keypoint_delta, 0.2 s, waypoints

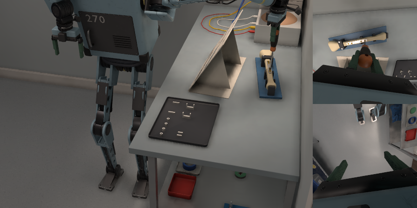R -408 857 1710, 0 100 0, 96 0 -29, 110. L 507 820 1754, 0 100 1, -54 1 -84, 31. Base. Camera 1060, -1 55 83, 100 2 0

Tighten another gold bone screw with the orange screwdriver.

R500500500 L500499499524500501476501498 B500500500
